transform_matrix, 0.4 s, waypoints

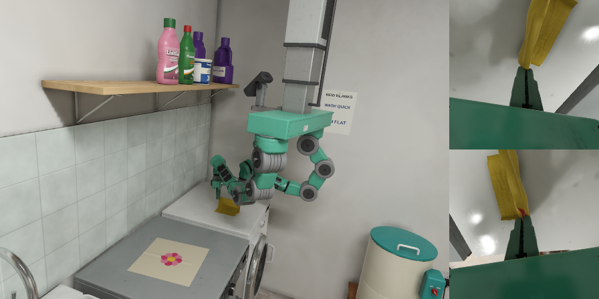R 344 -113 66, 15 7 -99, 36 -93 -1, 3. L 455 -68 64, -7 -2 -100, -36 93 1, 2. Base. Camera -526 1345 841, 55 -80 -25, -81 -58 8
right matrix: 0.921 0.358 0.155 0.344 0.352 -0.934 0.067 -0.113 0.168 -0.008 -0.986 0.066; gripper: 0.003
left matrix: -0.930 -0.360 -0.073 0.455 -0.360 0.933 -0.019 -0.068 0.075 0.009 -0.997 0.064; gripper: 0.002
base: 0.000 0.000 0.000

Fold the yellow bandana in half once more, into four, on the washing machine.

right matrix: 0.921 0.358 0.157 0.363 0.352 -0.934 0.066 -0.163 0.170 -0.005 -0.985 0.016; gripper: 0.004
left matrix: -0.930 -0.362 -0.065 0.475 -0.361 0.932 -0.025 -0.119 0.070 0.000 -0.998 0.015; gripper: 0.000
